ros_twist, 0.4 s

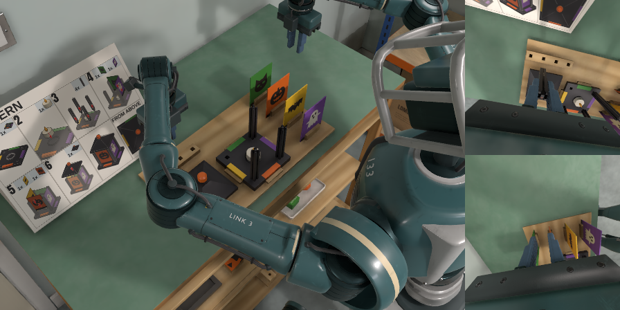R 554 -276 191, 0 0 -100, -100 1 0, 22. L 576 177 170, 0 0 -100, -1 -100 0, 16. Base. Camera -59 594 1050, 43 -44 -79, -72 -70 -1

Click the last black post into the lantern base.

right_twist: {linear: {x: 0.000, y: 0.000, z: 0.000}, angular: {x: 0.00, y: 0.00, z: 0.00}}
right_gripper: {position: 0.022}
left_twist: {linear: {x: -0.100, y: -0.195, z: -0.001}, angular: {x: 0.00, y: 0.00, z: 0.00}}
left_gripper: {position: 0.000}
cmd_vel: {linear: {x: 0.000, y: 0.000}, angular: {z: 0.000}}
